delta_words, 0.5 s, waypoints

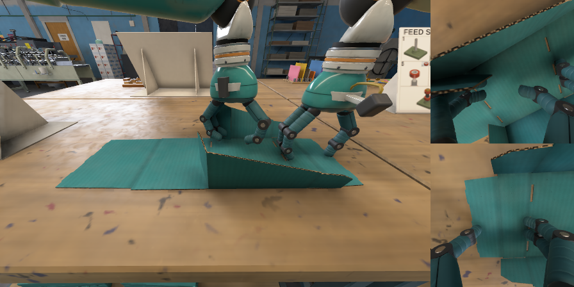R 193 169 244, -1 100 0, -100 -1 -1, 70, tips 0 -44 144, 12 43 145, -12 43 145. L 42 163 273, 9 99 -6, 85 -10 -52, 47, tips 0 33 130, 12 -31 130, -12 -32 130. Base. Head 0 32. Camera 1066, 0 53 85, 100 0 0

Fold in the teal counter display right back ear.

R right 1 down 9 near 1 tipaway 0 close 1t500501500i500503501m500499500 L left 35 near 6 cw 3 close 1t500500501i500499500m500500500 B500500500
